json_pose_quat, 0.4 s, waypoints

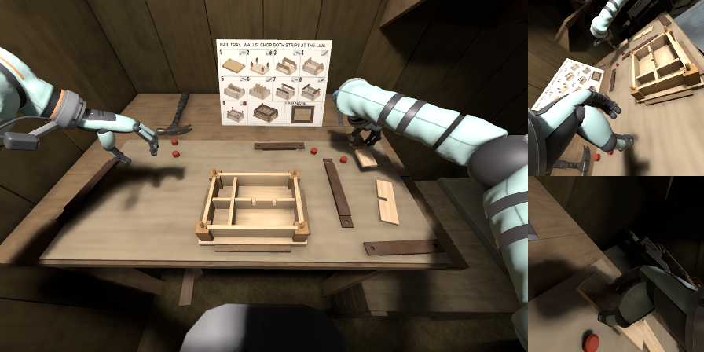R 616 -308 72, 7 -1 -100, 11 -99 2, 38, tips 13 13 104, 20 64 105, 5 64 105. L 443 279 182, -1 0 -100, -57 82 0, 40, tips 13 -13 104, 20 -66 105, 6 -66 105. Base. Head 1 42. Camera 153 2 463, 63 1 -77, 1 -100 0
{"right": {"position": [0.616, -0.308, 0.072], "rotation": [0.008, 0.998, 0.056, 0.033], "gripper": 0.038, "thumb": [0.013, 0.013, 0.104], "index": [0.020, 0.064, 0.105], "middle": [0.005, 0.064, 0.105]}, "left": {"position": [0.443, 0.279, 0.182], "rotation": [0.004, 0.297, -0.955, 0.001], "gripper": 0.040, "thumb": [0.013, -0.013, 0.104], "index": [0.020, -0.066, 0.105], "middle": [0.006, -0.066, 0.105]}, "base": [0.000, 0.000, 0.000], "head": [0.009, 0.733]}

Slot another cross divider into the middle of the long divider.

{"right": {"position": [0.590, -0.270, 0.091], "rotation": [0.016, 0.959, 0.258, 0.116], "gripper": 0.024, "thumb": [0.015, 0.037, 0.099], "index": [0.019, 0.050, 0.102], "middle": [0.004, 0.052, 0.102]}, "left": {"position": [0.443, 0.280, 0.181]}, "head": [0.011, 0.733]}
